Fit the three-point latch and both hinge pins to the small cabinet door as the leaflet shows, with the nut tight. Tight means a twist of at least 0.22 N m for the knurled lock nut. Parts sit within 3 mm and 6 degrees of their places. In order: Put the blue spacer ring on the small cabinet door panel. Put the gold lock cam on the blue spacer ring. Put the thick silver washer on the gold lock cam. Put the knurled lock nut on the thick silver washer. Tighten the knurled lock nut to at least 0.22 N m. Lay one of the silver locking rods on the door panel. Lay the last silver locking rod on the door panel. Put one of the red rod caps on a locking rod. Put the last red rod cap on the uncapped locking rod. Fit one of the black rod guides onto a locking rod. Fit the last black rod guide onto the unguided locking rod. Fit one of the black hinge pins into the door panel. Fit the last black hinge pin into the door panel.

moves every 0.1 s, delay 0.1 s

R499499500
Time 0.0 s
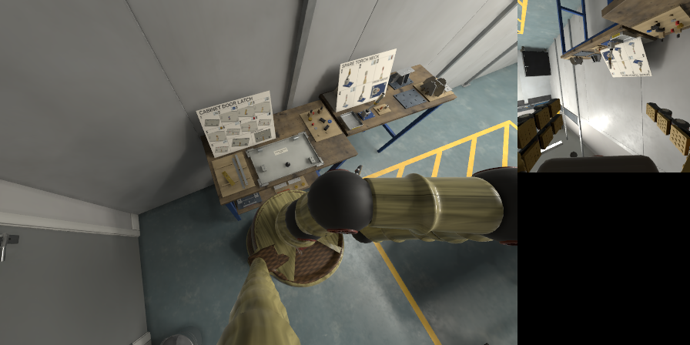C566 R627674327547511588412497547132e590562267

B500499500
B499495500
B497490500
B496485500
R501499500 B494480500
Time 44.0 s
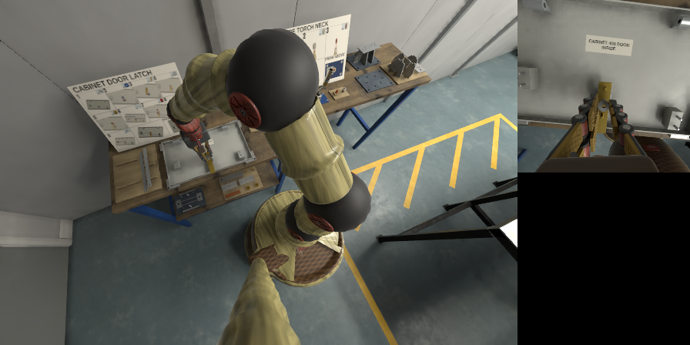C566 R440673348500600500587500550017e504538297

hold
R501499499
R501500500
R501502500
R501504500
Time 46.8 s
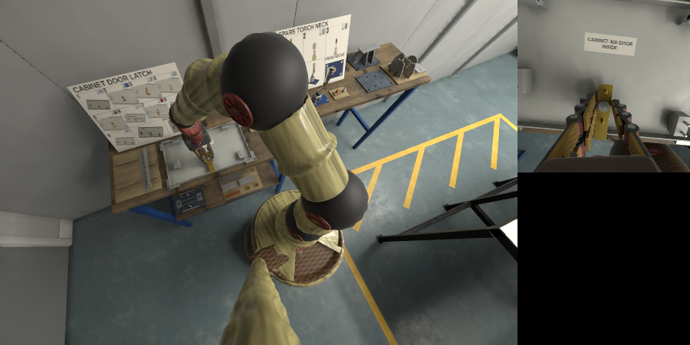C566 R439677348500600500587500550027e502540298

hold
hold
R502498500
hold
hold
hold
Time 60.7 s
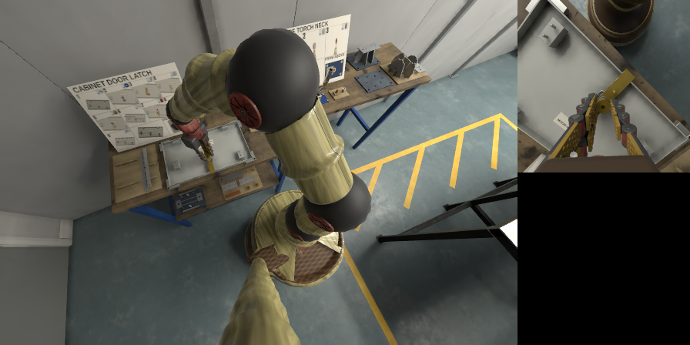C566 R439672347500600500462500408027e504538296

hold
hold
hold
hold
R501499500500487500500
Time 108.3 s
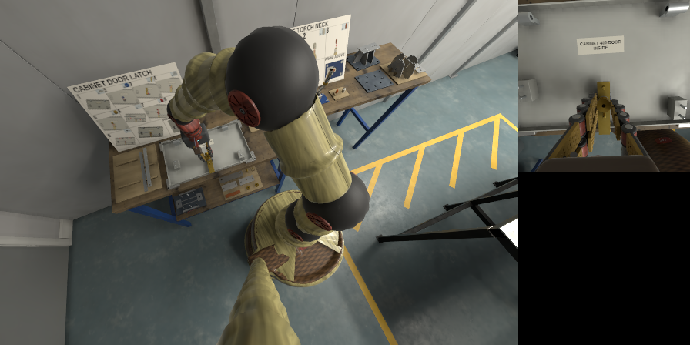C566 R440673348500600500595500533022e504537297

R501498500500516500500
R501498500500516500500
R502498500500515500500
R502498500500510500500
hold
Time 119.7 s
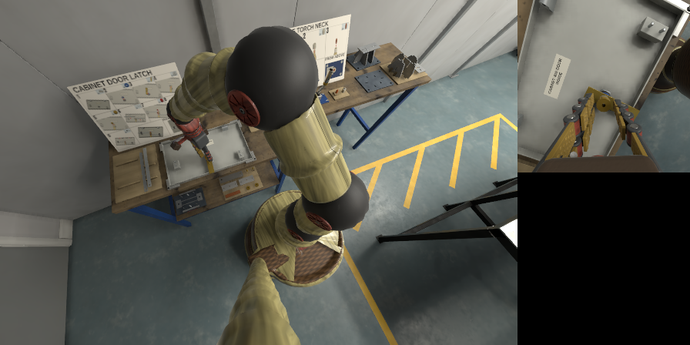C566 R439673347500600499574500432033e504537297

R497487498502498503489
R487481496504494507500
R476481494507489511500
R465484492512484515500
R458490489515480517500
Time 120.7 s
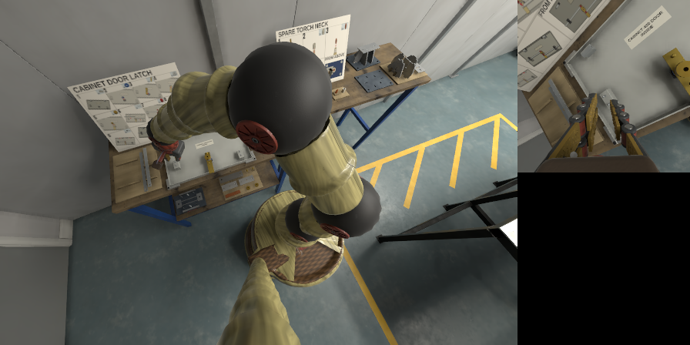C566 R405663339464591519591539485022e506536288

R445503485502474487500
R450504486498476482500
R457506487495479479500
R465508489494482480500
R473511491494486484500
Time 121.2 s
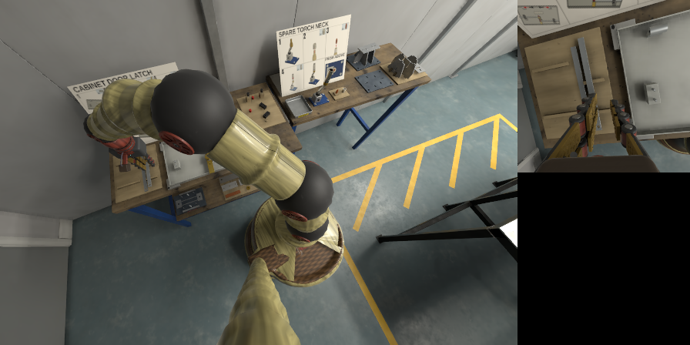C566 R379666332486599506596512525022e479547294

R483511494496490490500
R492510497498495495500
R499505498
hold
hold
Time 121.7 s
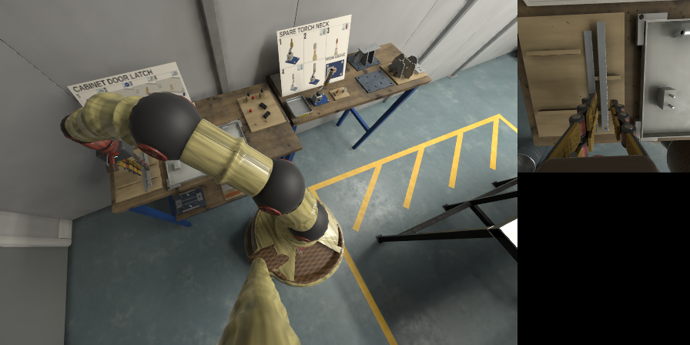C566 R373671329500600500593500537022e464559297

R501499500500500500500
hold
hold
R501502501
R501507501
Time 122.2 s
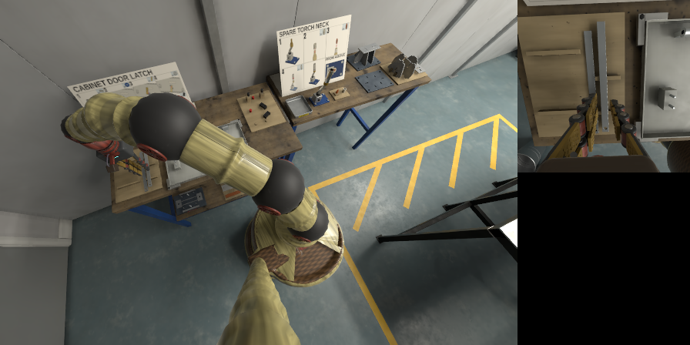C566 R372672329500600500593500537022e464559297

R501512501
R500512501
R501511500
R502509500
R502505499
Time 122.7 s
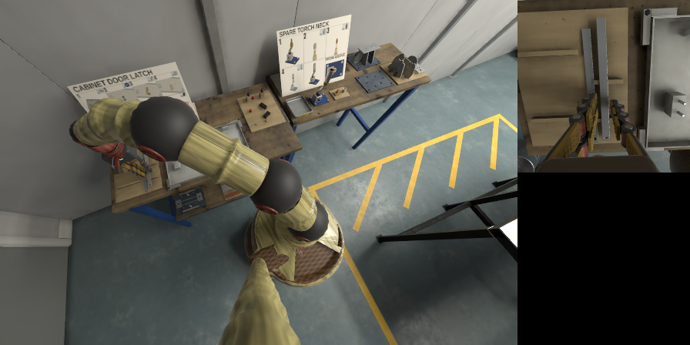C566 R372678330500600500593500537022e462562298

hold
hold
R502497500499500500485
hold
R501498500
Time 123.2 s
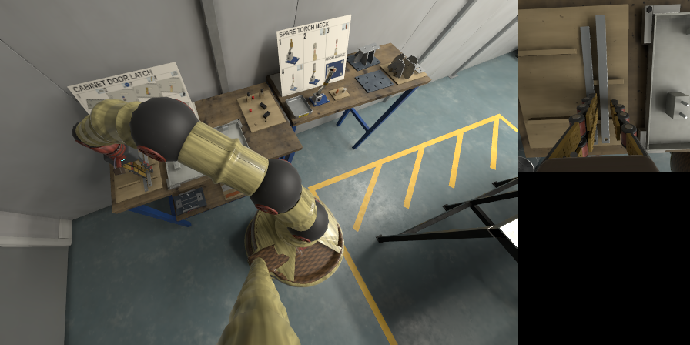C566 R372679330500600499593500537022e461562298

hold
hold
hold
hold
hold
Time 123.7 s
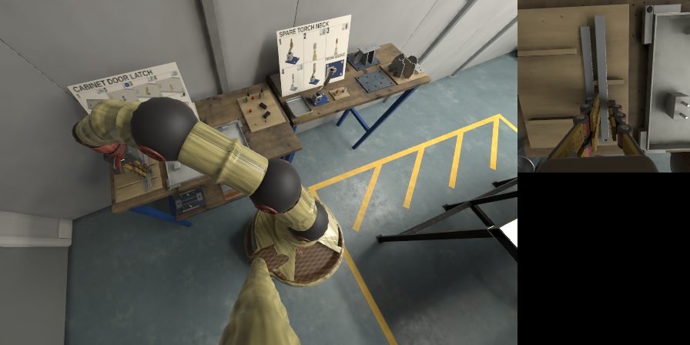C566 R372679330500600499593500537014e461563298

hold
hold
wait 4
R502497499
hold
hold
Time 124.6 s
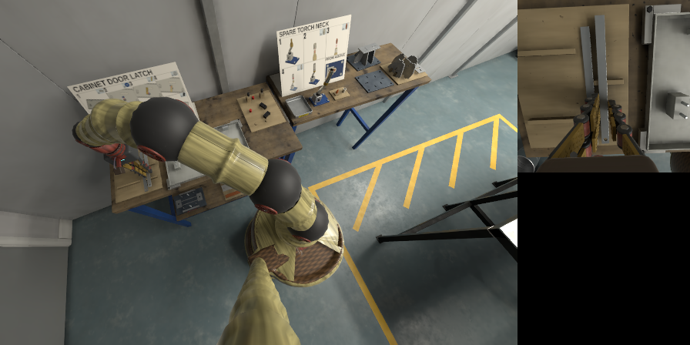C566 R372679330500600499593500537013e461563298

hold
R502492500
R503485500501498501500
R509474502502493504500
R516469504504487506500
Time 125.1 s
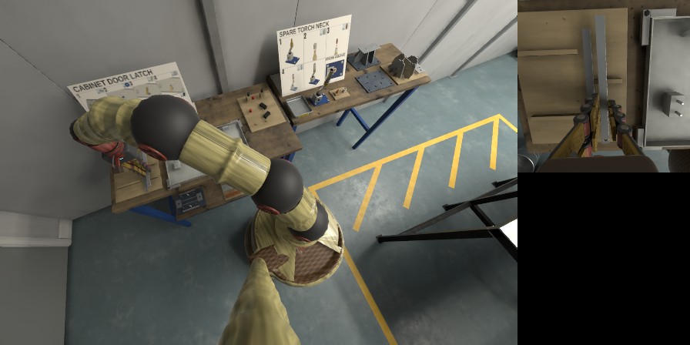C566 R373676330499600500592501539013e463561298

R524470508506481508500
R529478510508475509500
R532487511510472509500
R533491512511472509500
R534494512511472506500
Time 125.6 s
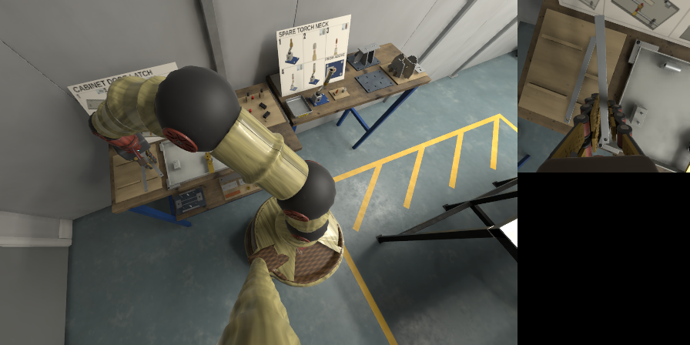C566 R385665335481598509569507572013e481546294

R535496512510471502500
R536498512509470497500
R536499512507470494500
R536500511504470490500
R535501511502471487500
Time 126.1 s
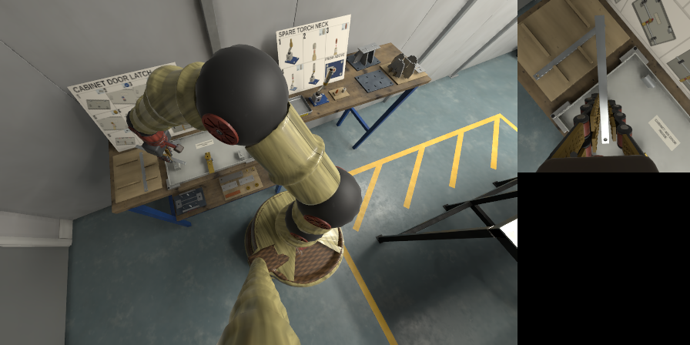C566 R404665342477597511516493598013e497539293

R534504511500472485500
R533506510498473485500
R530507509497476487500
R525508507497480490500
R517510505498486493500
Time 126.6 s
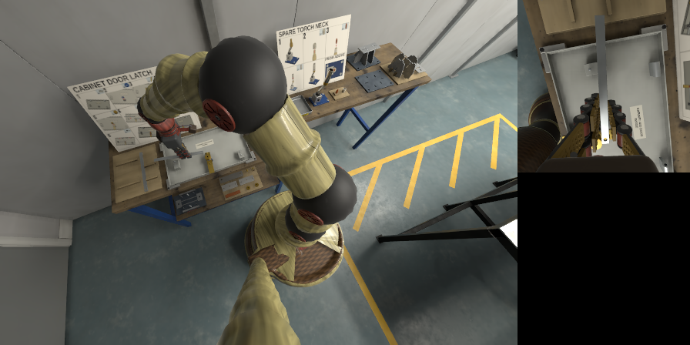C566 R420669347497600502470498595013e495541298

R510510502499492496500
R505506500
hold
hold
hold
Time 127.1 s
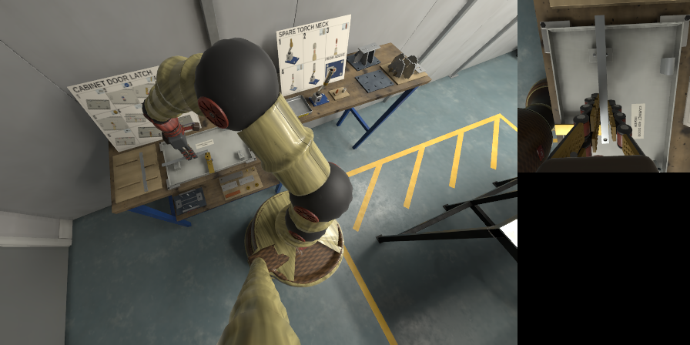C566 R422672348500600501463500593013e494542300

R501499499
R501501499
R501502499
R501503499
R501504499
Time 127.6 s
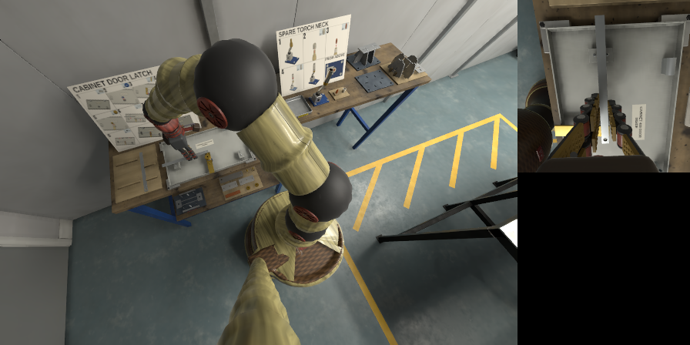C566 R422673348500600501464500593013e493542300

R501504499
R501504499
R501504499
R501504499
R501503500
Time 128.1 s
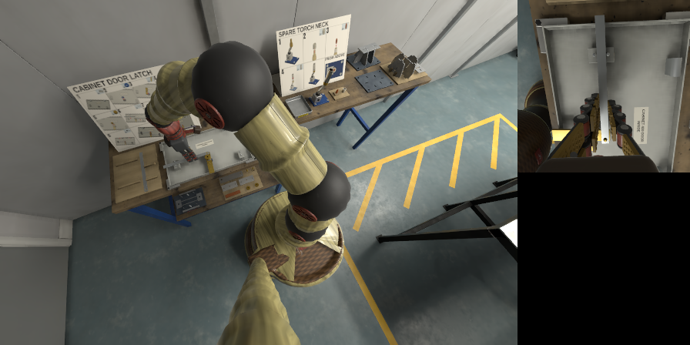C566 R422676348500600501464500593013e492543301

R501502500
hold
R501498499
hold
R501498499500500500510
R501498499500500500508
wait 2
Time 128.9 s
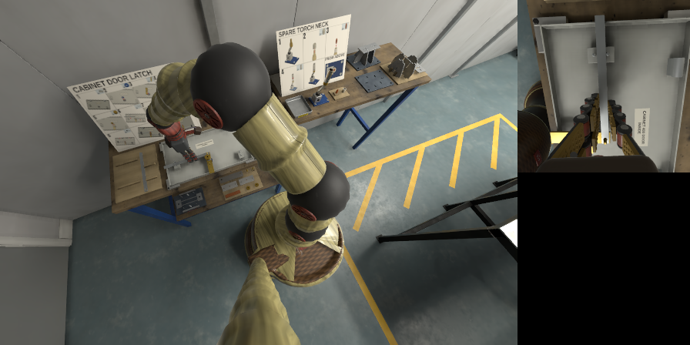C566 R422678348500600501464500593013e491544301

hold
hold
hold
hold
R501493500
R499486499500502501500
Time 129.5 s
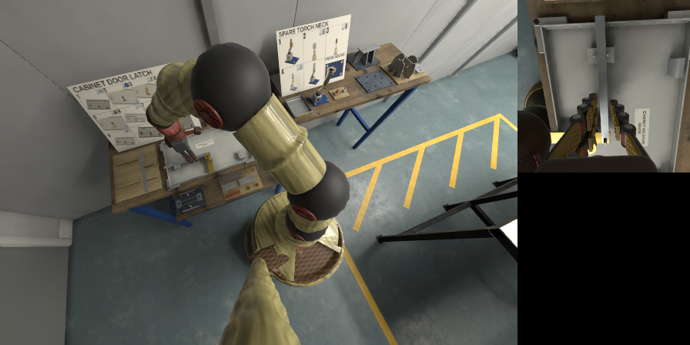C566 R422678348500600501464500593021e491544301

R492476497501507504500
R484472494503514508500
R474475491504521512500
R468483488503525514500
R465490488502527515500
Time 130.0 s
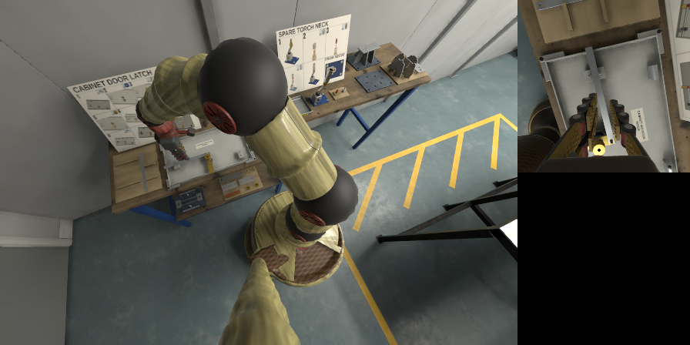C566 R413667345488599506487493599021e496540297

R464493489500528515500
R463495488498529514500
R462496488495529511500
R462498486492530507500
R461499487490530503500
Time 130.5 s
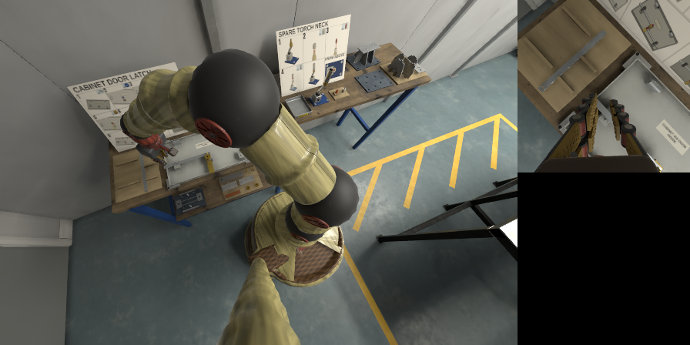C566 R391665338473595513544500590021e491541292

R463501487489529498500
R465502487489528494500
R467504487489528490500
R468506488490527489500
R472511489492524490500
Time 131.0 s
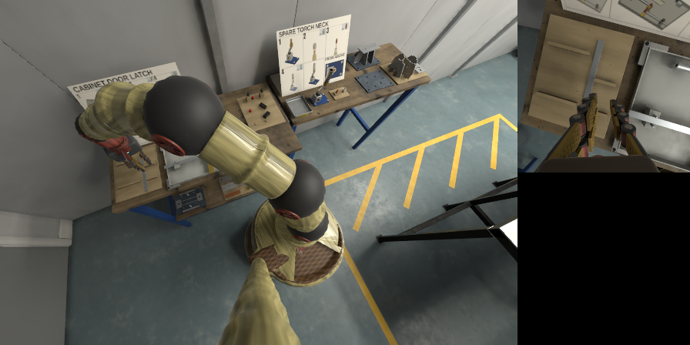C566 R375667332488599506580506560021e475550295

R478515490494520491500
R488515494496513495500
R495512497498506498500
R500506499
hold
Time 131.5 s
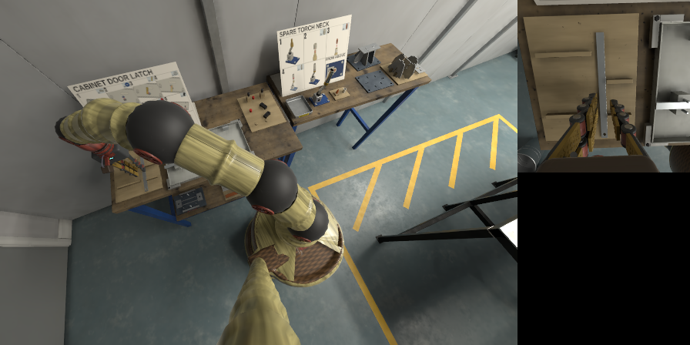C566 R367674329501600500593499538021e460563297

hold
hold
hold
R501503499
R501507499
R501511499501500501500
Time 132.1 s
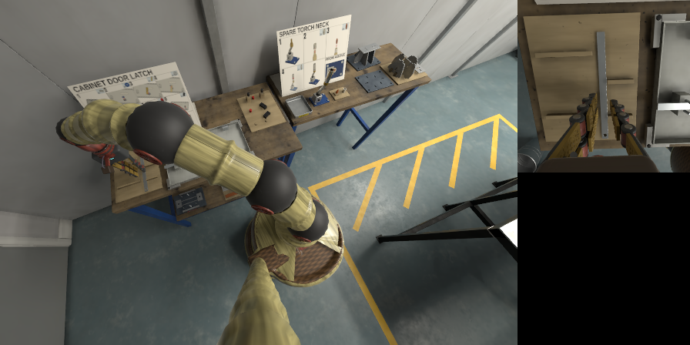C566 R366675329500600500593500538021e459564298

R501512500
R502511500
R501508500
hold
R501500499
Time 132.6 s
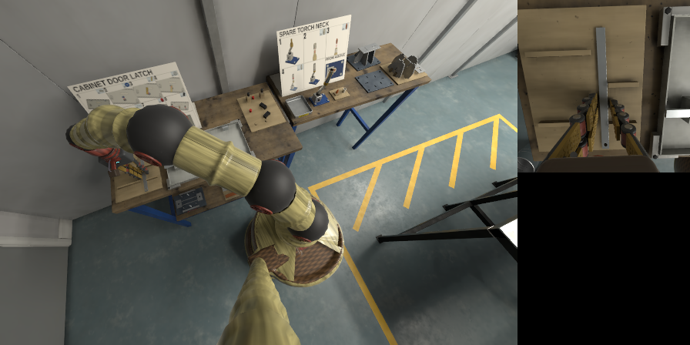C566 R366681329500600500593500538021e457567298

R501500499500500500490
R501500499500500500490
R501500499500500500490
hold
R502500499500500500487
hold
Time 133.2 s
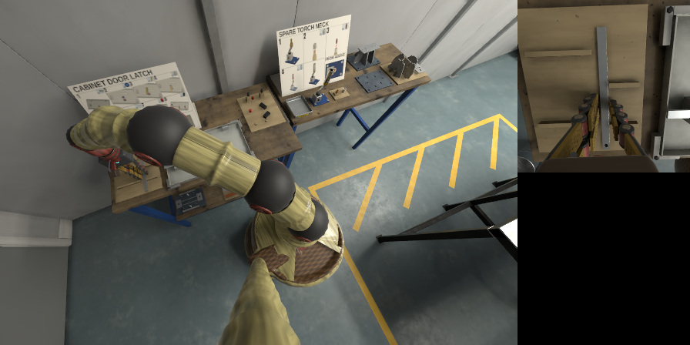C566 R366682329500600500593500538015e457567298

R503499500
hold
hold
hold
hold
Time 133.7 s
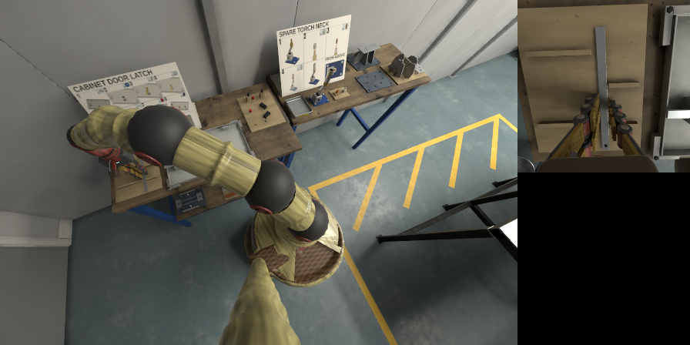C566 R366682329500600500593500538013e457567298

hold
hold
hold
R502493500
R503486500500501500500
R507472501501503503500
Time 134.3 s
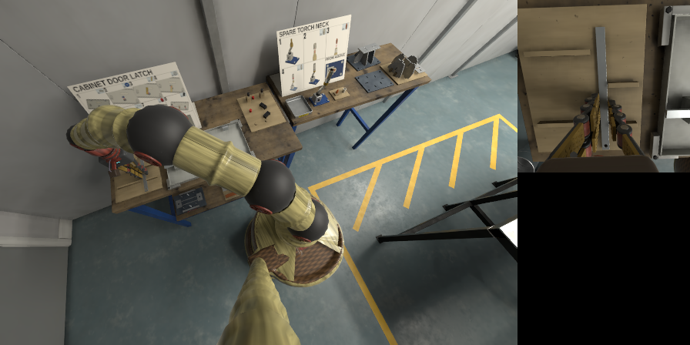C566 R367681329500600500593500538013e457567298

R515463502502507506500
R529463505504513511500
R542472507505519516500
R550482509505523519500
R553488510503525519500
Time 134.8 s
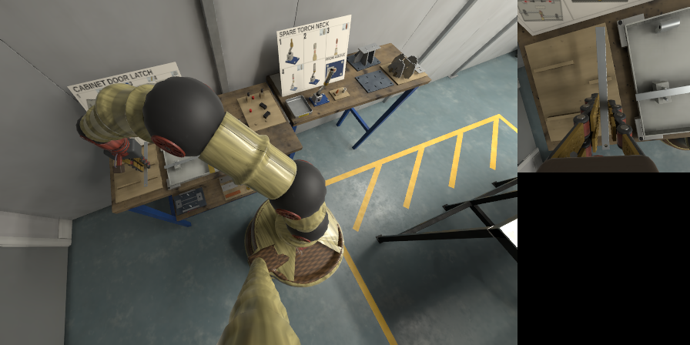C566 R379667332481598508597517517013e475550294

R556493511500526517500
R558495512498526515500
R561496512496527510500
R562497511493528506500
R563498511491528502500
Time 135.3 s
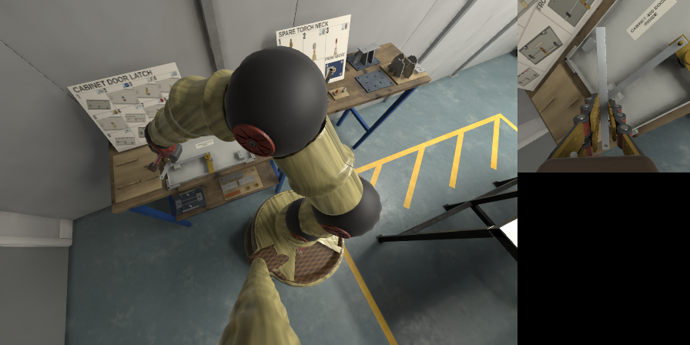C566 R408664338462591519586542471013e505537287

R563500512489527498500
R562502512487527494500
R561503511486527491500
R559504510486527488500
R556505509486525486500
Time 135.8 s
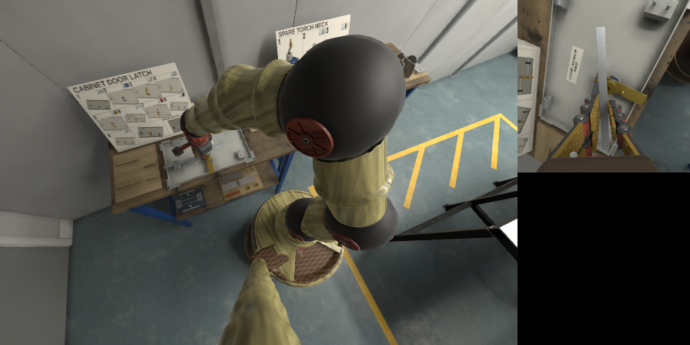C566 R439666344477596514562526426013e519533284

R549507508487522485500
R542510507489519486500
R528512505494513490500
R515511502497506495500
R506506500
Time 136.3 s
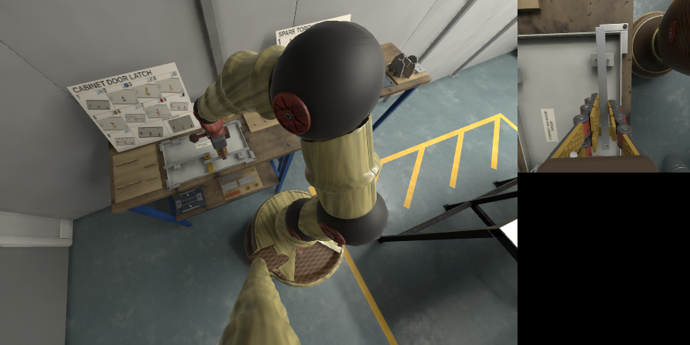C566 R460671347499600501537501407013e517533290

R502501499500500499500
hold
R501498500
hold
hold
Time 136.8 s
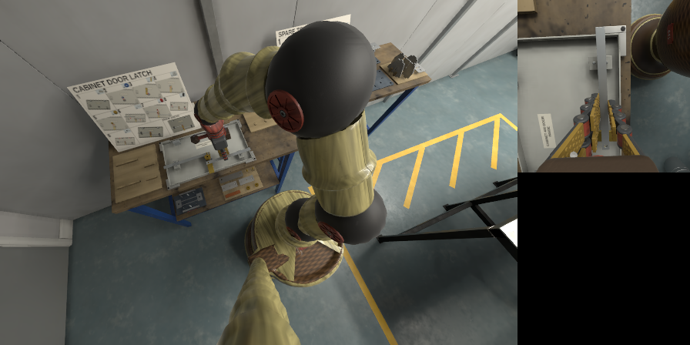C566 R460673348500600500536500407013e516534292

R501498500
R501499500
hold
hold
R501498500
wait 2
R502499501
R502501501
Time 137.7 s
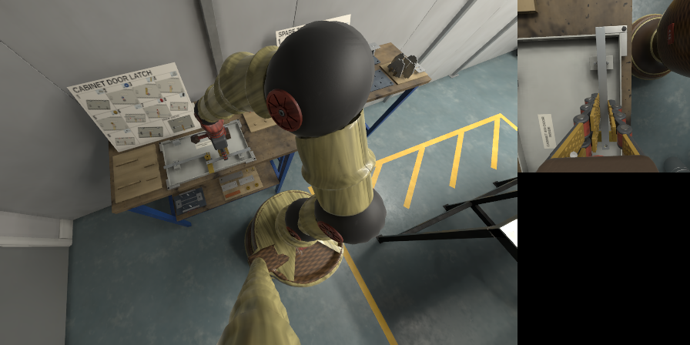C566 R460673348500600500536500407013e516534292

R502503501
R501503500
R501503500
R502503499
R502504499
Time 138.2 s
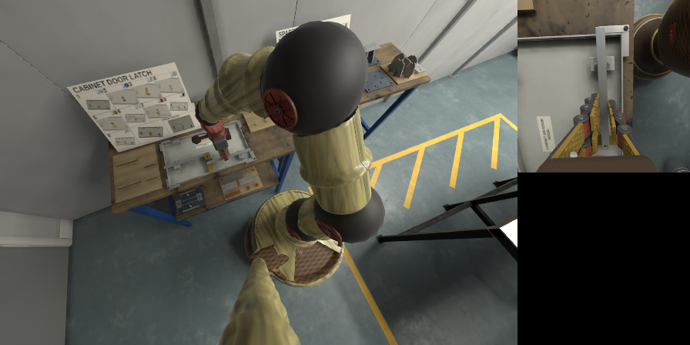C566 R460675348500600500537500407013e515535293

R502504500
R502503500
R501502500
hold
hold
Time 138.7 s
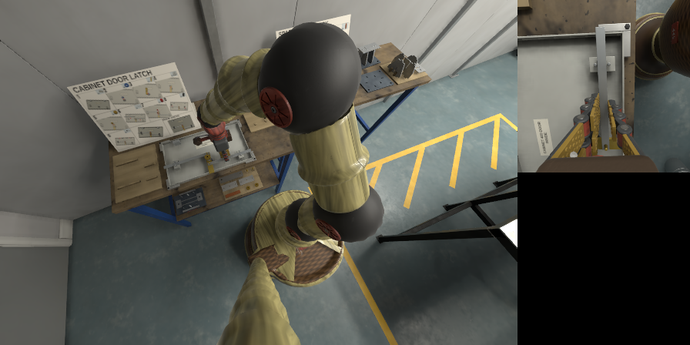C566 R461678349500600500536500407013e514535294

R502499499500500500510
R502499499500500500508
hold
hold
hold
hold
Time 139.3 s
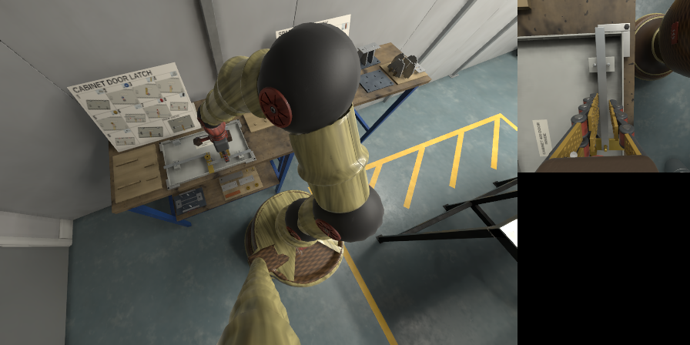C566 R461678348500600500537500407021e514535294

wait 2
R501492501
R502485503501499501500
R504475511505494503500
R509471521509488505500
R513474533514482506500
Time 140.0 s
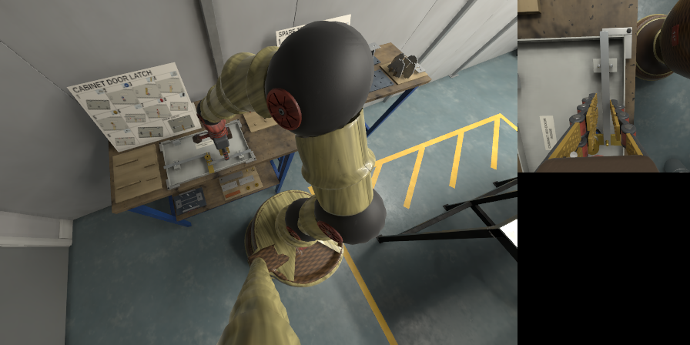C566 R461673350498600503540503408021e517534292

R515483542517477507500
R516490548519475505500
R517493551519474502500
R518495553518472497500
R520495555516471493500
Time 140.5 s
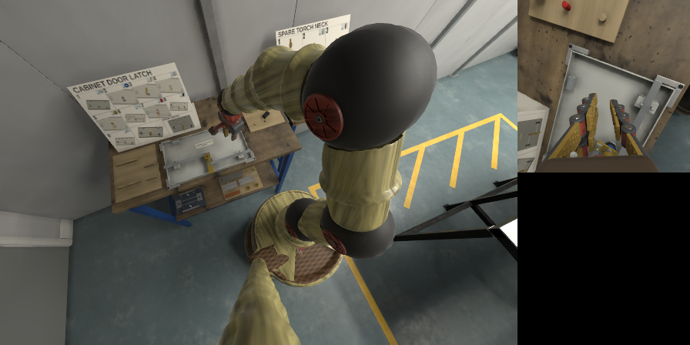C566 R467665372482595527570531436021e525532287

R521498557511472489500
R522500557506472486500
R521502555500472484500
R520503551494472484500
R519506547488474485500
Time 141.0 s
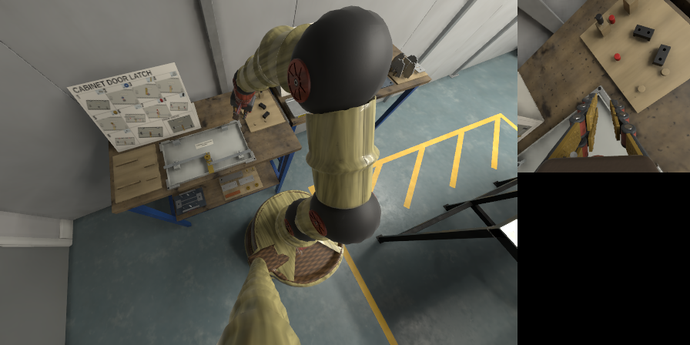C566 R477664401484594531596522484021e522536303

R518508543485476486500
R515512538485479489500
R513514530487482492500
R508515518492489495500
R504513508497495497500
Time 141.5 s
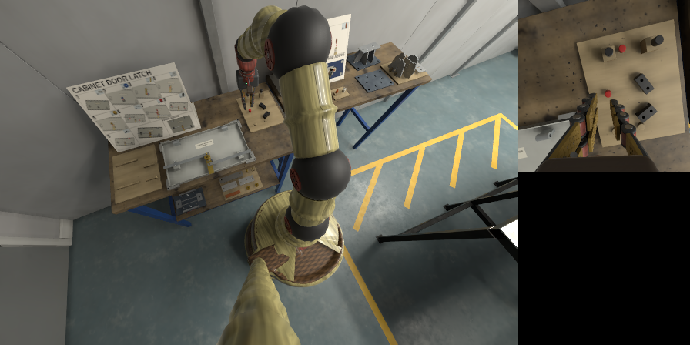C566 R485670421497600503597502523021e516549332

hold
R501501498
R500499499501500500500
hold
R500499500
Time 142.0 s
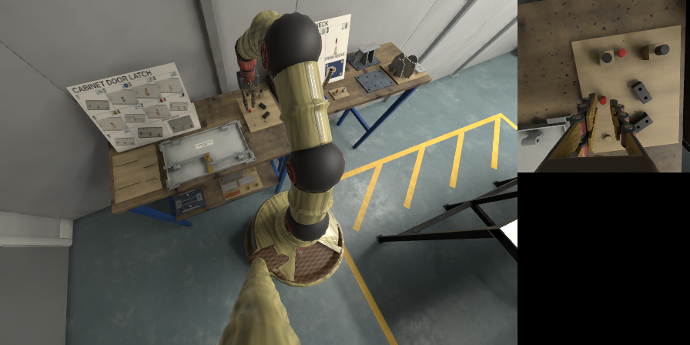C566 R486674424500600500596500527021e514553337

hold
hold
R500498498
hold
hold
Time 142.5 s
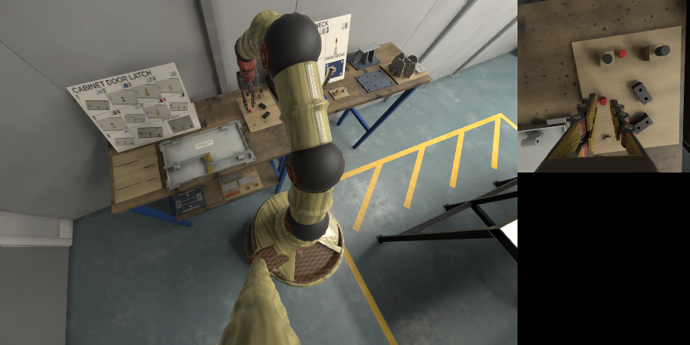C566 R486674424500600500596500527021e514552336

hold
R501503499
R501507499500499500500
R501511499
R501511500
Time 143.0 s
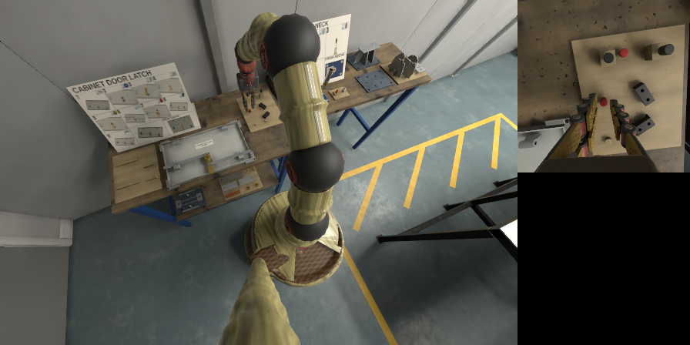C566 R486676424500600500596500528021e514553337

R501511499
R501508499
hold
hold
R500498499500500501485
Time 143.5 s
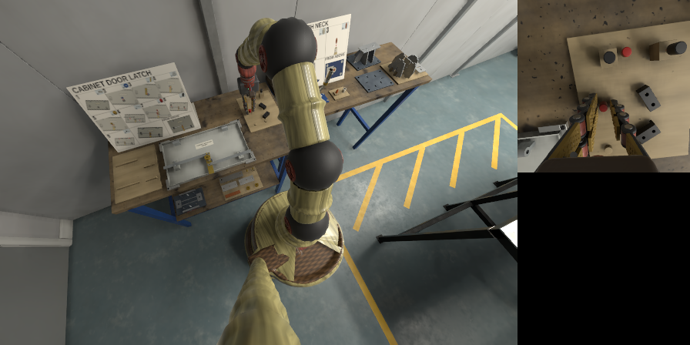C566 R486681424500600500596500528021e514555339

hold
hold
hold
hold
hold
